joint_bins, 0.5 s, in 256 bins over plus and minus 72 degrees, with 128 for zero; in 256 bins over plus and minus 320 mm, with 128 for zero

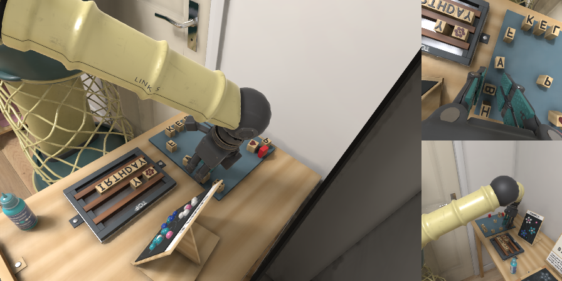R joints 113 17 46 80 -42 -75 44, 787 -56 49, -34 2 -94, 6 100 0, 33. Torso joints 556. Camera 1003 -379 536, -37 60 -71, 79 61 10

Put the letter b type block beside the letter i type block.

128 128 128 128 128 128 128 36 128
